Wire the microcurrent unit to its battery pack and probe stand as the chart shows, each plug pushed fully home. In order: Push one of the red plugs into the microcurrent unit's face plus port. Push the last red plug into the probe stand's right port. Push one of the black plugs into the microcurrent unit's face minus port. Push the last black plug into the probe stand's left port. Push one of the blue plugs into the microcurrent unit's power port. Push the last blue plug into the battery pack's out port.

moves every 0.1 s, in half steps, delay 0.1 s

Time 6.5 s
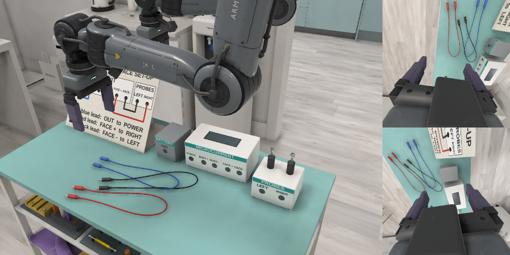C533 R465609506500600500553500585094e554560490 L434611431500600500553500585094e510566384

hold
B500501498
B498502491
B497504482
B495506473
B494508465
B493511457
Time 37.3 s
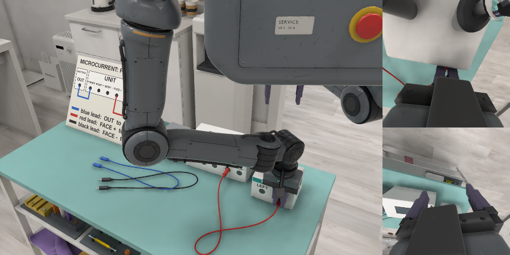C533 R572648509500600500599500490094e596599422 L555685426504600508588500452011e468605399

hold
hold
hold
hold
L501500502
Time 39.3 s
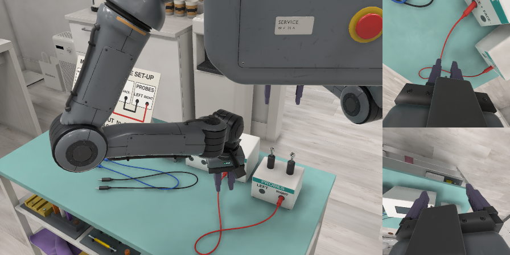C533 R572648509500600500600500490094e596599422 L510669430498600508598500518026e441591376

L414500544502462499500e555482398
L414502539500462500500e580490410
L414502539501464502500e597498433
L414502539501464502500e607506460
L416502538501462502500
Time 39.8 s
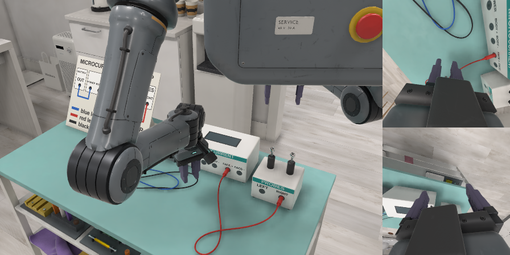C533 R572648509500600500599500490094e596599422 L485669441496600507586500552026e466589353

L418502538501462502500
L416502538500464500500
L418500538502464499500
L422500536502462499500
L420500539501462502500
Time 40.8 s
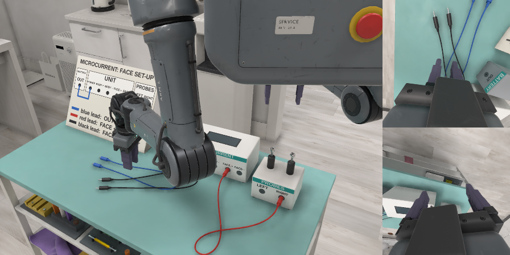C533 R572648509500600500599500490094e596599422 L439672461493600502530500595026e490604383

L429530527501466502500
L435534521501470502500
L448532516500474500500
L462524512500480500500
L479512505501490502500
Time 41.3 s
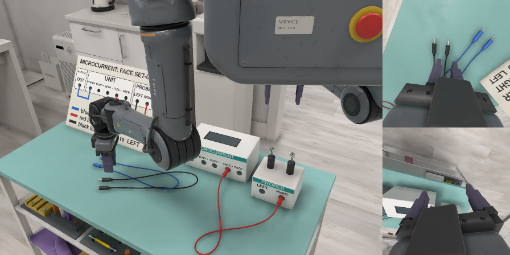C533 R572648509500600500600500490094e596599422 L423680466492600500503500600026e483606398

hold
hold
hold
L497520499
L493538498500498500500
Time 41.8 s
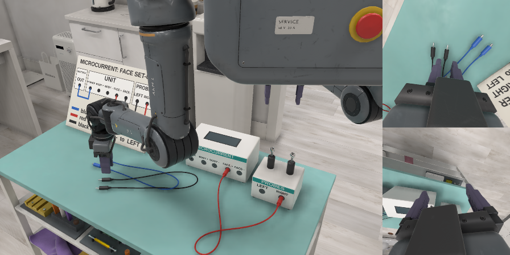C533 R572648509500600500599500490094e596599422 L422683466491600500502500600026e483606399

L493544498
L496540499
L497532499
L500524500
hold
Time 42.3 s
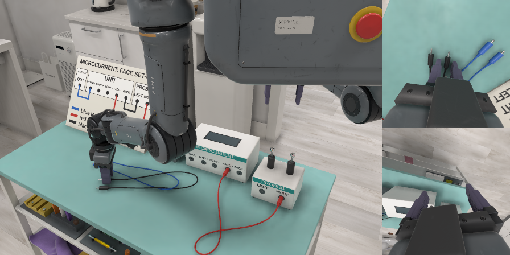C533 R572648509500600500600500490094e596599422 L420693466491600500501500600026e481606402

hold
L500500500
hold
L502500499500500500474
L500500500
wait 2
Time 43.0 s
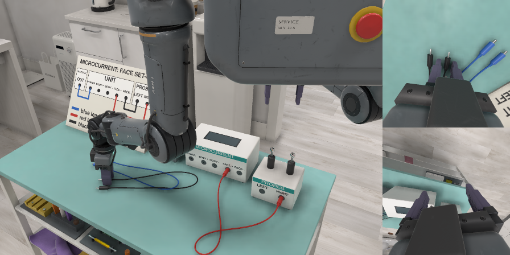C533 R572648509500600500599500490094e596599422 L421693466491600500501500600026e481606402

hold
hold
hold
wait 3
L504478499
L510456499500504500500
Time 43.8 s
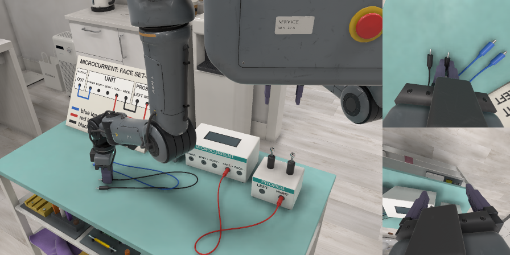C533 R572648509500600500599500490094e596599422 L421692466491600500501500600011e482606402

L523454494499518498500
L534460488497530499500
L540464486500536500500
L543468485500536500500
L546472486500536500500
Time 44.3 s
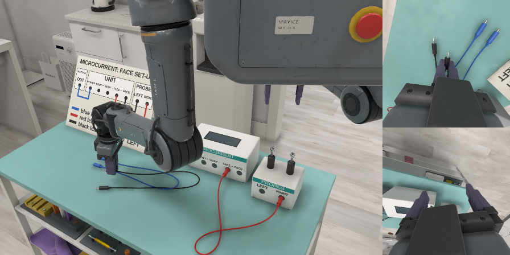C533 R572648509500600500600500490094e596599422 L429680463491600502524500597011e487605390

L548474485500538500500
L549478483499538498500
L551484482499536498500
L553488483500536500500
L555492482500536500500
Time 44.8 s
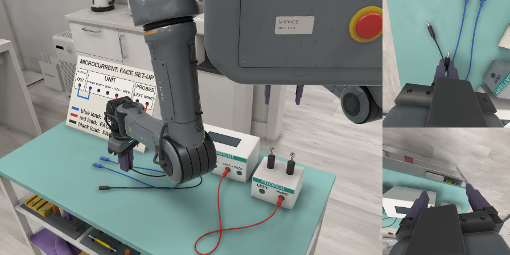C533 R572648509500600500599500490094e596599422 L443674459493600505557500582011e492602378

L553496483500536500500
L555500487500538500500
L556502484499538498500
L556502484499536498500
L558502484500536500500e478484461
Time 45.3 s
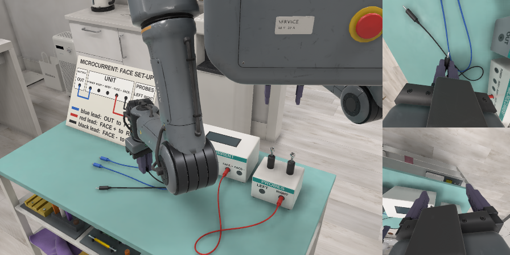C533 R572648509500600500600500490094e596599422 L458674454495600506583501556011e491598367

L555502482500536500500e469484462
L555502481501536497500e472486468
L555500482501536497500e469486473
L555500482500538500500e464486477
L554502485500538500500e458488483
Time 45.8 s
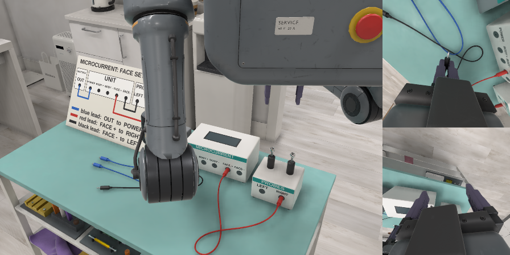C533 R572648509500600500600500490094e596600422 L474674449497600508597501524011e480594358

L556502484500536500500e452490490
L555500482499536498500e449490495
L555498482499536498500e448492502
L555498481500536500500e450494507
L557500482500538500500e450498516
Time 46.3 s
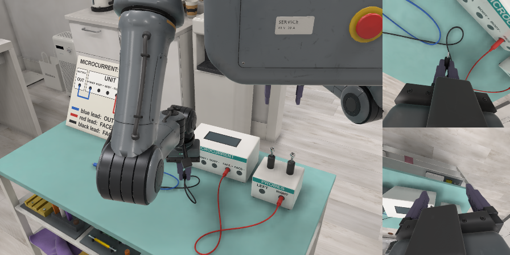C533 R572648509500600500599500490094e596600422 L489674445500600509599501488011e464591357

L558502484499538498500e452502526
L552504490499536498500e462506531
L548508498500534500500e480512535
L549516512500522500500e500520540
L545522526499510498500e512526545
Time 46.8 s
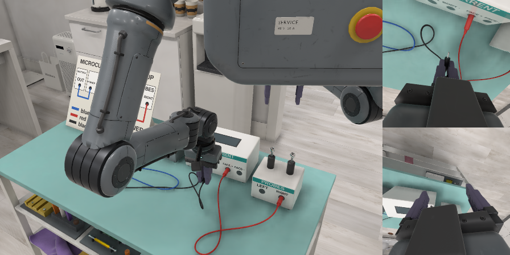C533 R571648509500600500600500490094e596600422 L504675442503600508590501456011e455594367

L532520529e519522536
L519514525e519516523
L511510513500500500500e511510513
L505504507e504504505
hold
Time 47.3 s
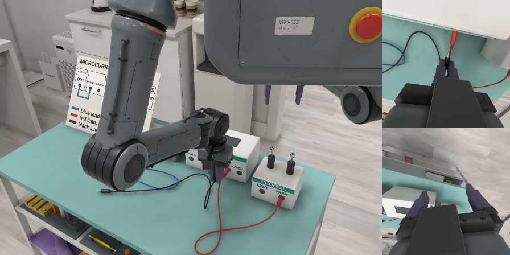C533 R572648509500600500600500490094e596600422 L511680448504600507588500453011e459598373

hold
hold
L518506498
L540514494
L555518493
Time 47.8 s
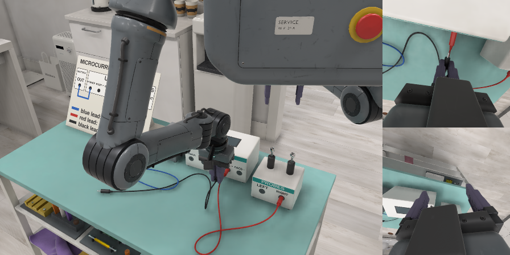C533 R571648509500600500600500490094e596600422 L514681448504600508589500454011e459599377

L556518497
L545514514
L530506530
L518502527
L511500519
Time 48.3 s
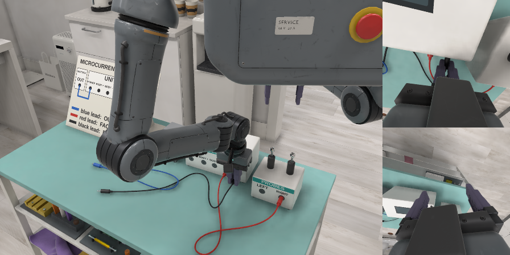C533 R572648509500600500599500490094e596600422 L526684451504600508589500454011e464603385

L505500509
hold
hold
L502498506
L506498511
L507498514
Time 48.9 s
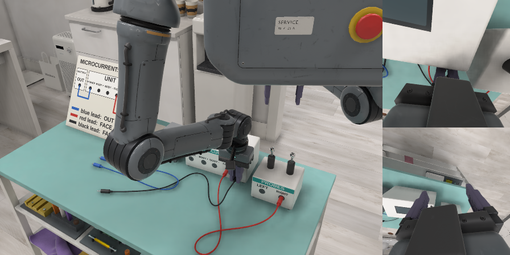C533 R571648509500600500600500490094e596600422 L526684453503600507589500454011e465603386

L507498514
L508498516
L509498518
L512498521
L511498519
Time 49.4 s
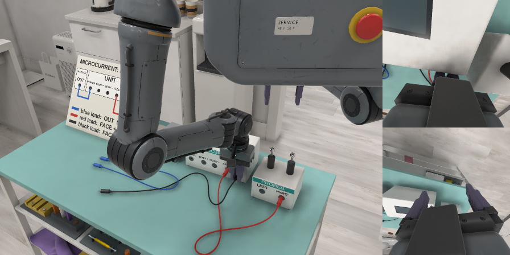C533 R571648508500600500600500490094e596600422 L527684455503600506588500453011e467604388

hold
hold
L503500508
L497500499
L497500497
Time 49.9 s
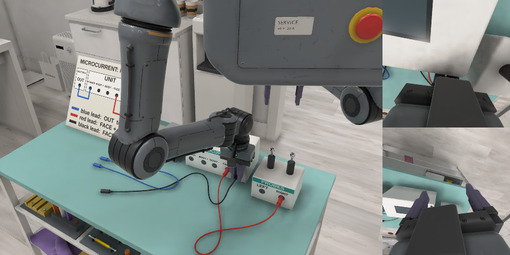C533 R572648509500600500599500490094e596600422 L527684455503600507588500453011e466603387

hold
hold
L497500497500500500515
hold
hold
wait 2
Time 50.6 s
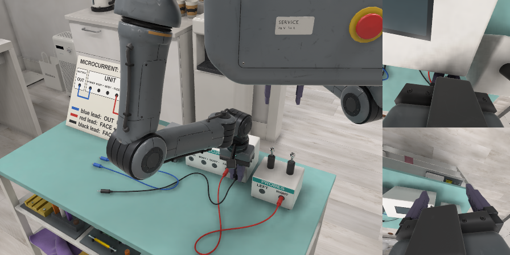C533 R572648509500600500600500490094e596600422 L527685454504600508588500453026e466603387

hold
hold
hold
L495478498
L490458495500496500500
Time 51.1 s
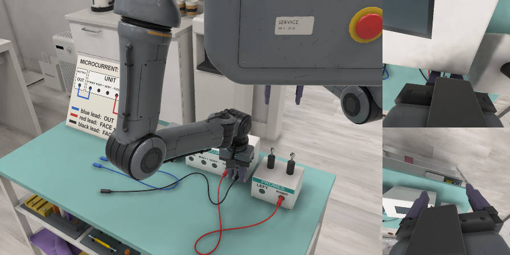C533 R572648509500600500599500490094e596600422 L527683454504600508589500453026e465603386

L476456492500484500500
L463464486500470500500
L453470483500464500500
L446476485500464500500
L444482490500464500500
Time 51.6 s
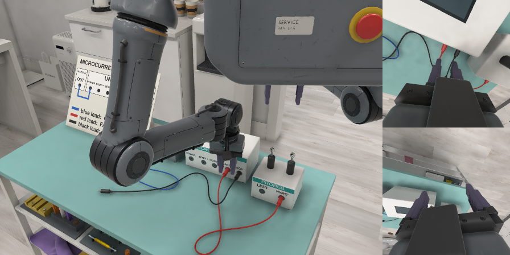C533 R572648509500600500600500490094e596600422 L514672450502600509598500482026e459599376

L441486496499464503500
L437490501499464503500
L431494508500464500500
L427498509500464500500
L425500510500464500500
